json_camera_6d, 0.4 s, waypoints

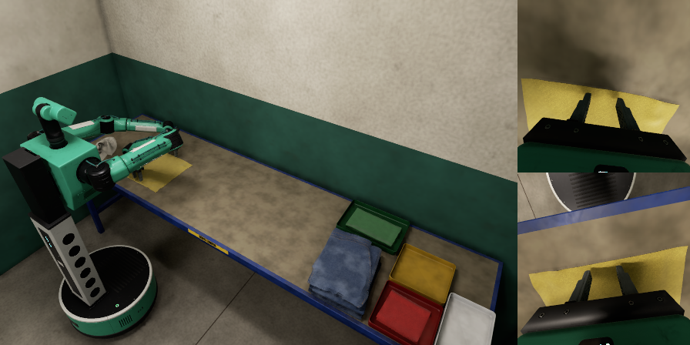R -759 32 2245, 1 78 62, -83 -35 44, 47. L -587 -129 2443, 0 78 63, 83 35 -43, 48. Base. Camera 1470, 0 -78 -63
{"right": {"position": [-0.759, 0.032, 2.245], "rotation": [-0.564, 0.517, -0.644, -0.826, -0.347, 0.444], "gripper": 0.047}, "left": {"position": [-0.587, -0.129, 2.443], "rotation": [0.559, -0.522, 0.644, 0.829, 0.353, -0.434], "gripper": 0.048}, "base": [0.000, 0.000, 0.000]}

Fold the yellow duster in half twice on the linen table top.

{"right": {"position": [-0.757, 0.048, 2.257], "rotation": [-0.564, 0.518, -0.643, -0.826, -0.347, 0.444], "gripper": 0.046}, "left": {"position": [-0.587, -0.113, 2.455], "rotation": [0.558, -0.523, 0.644, 0.830, 0.352, -0.433], "gripper": 0.048}, "base": [0.000, 0.000, 0.000]}
